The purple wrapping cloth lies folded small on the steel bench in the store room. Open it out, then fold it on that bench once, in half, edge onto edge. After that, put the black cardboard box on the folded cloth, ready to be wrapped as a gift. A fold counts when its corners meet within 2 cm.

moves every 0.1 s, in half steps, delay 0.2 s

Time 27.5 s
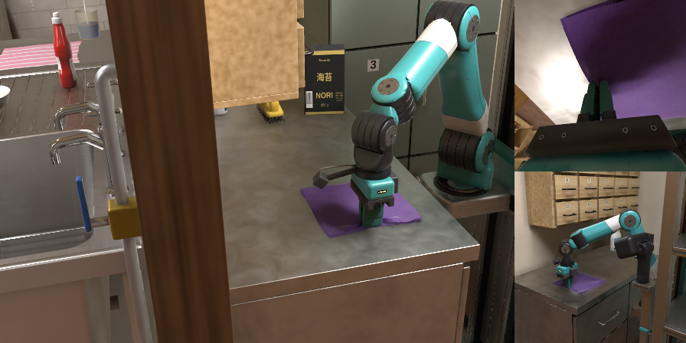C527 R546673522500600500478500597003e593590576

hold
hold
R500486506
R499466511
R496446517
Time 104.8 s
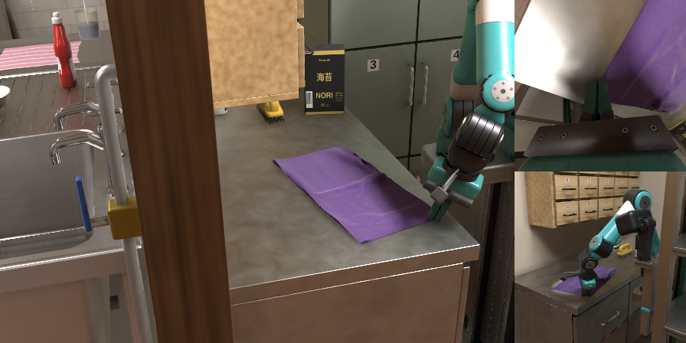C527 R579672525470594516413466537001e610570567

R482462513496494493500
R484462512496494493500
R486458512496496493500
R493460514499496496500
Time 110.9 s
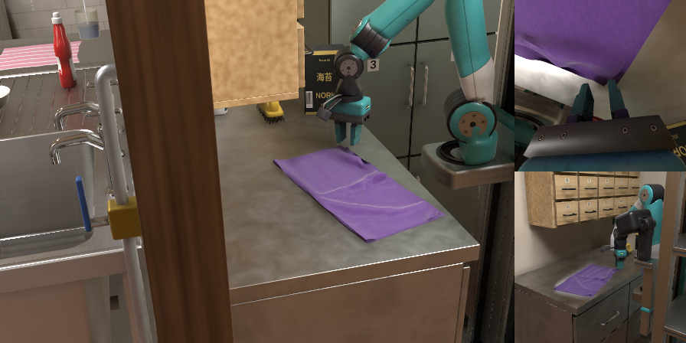C527 R546669611501600500407501538026e601564603

R496504501501436502500
R493506504501460502500
R495504504
R498502501500496500500
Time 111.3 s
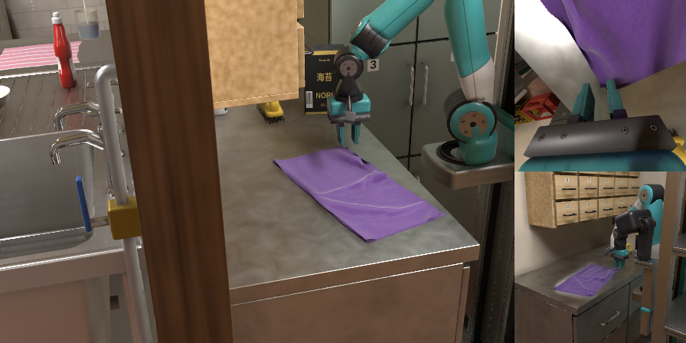C527 R546670611500600500401500483023e600564603

hold
R500500500
R500500500500500500500
R494510502
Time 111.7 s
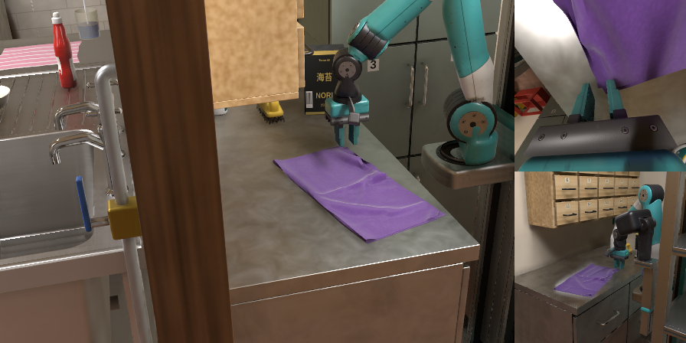C527 R545670611500600500402500479023e599564603

R490520503
R493516504
hold
hold
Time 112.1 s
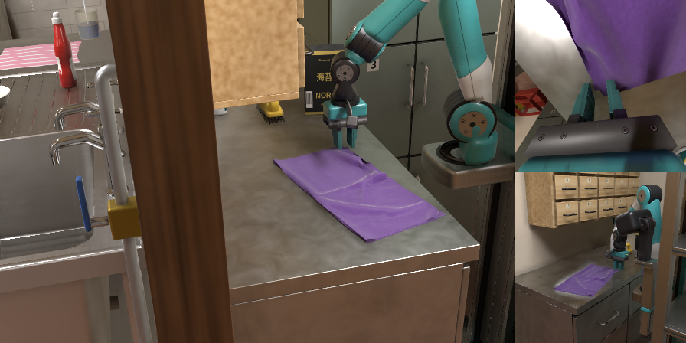C527 R544673612500600500402500478023e596565604

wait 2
R500504500
R500506500
R500506500500498500500
R500506500
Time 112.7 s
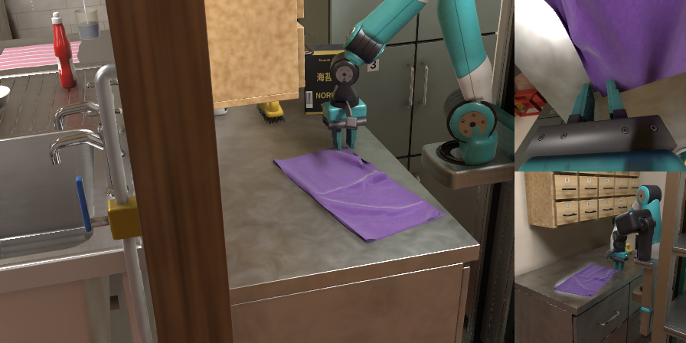C527 R544673612500600500402500478023e595565604

R499508498
R500500500
hold
hold
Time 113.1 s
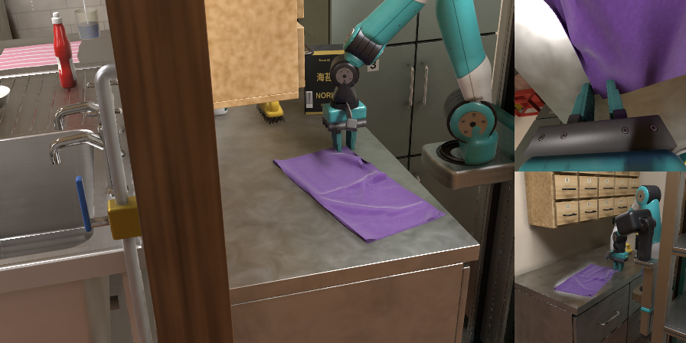C527 R544674612500600500403500478023e595565604

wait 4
R499498498500500500492
hold
R495500497500500500492
R492500499
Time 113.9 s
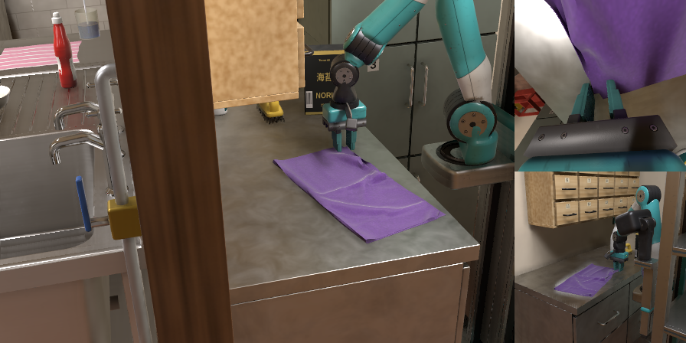C527 R544674612500600500403500478015e595565604

R492500499500500500495
R493500498
R492504497
hold
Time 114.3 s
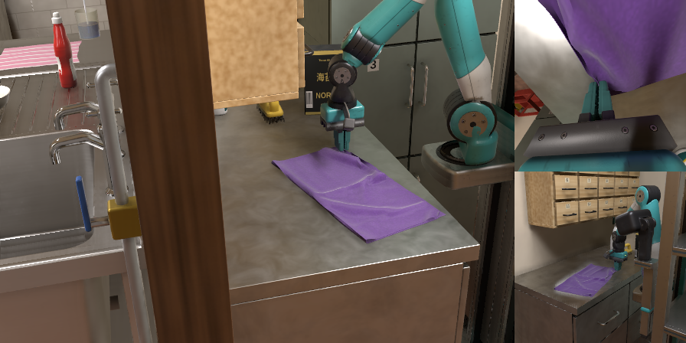C527 R542673611500600500403500478002e594566604

R497500500
R500500500
hold
hold
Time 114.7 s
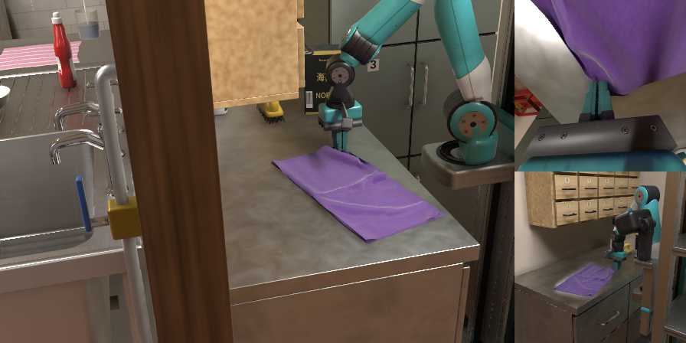C527 R541673611500600500403500478002e593566604

R500486500
R498474501499498498500
R498468501500496500500
R497472503500496500500
R498480501
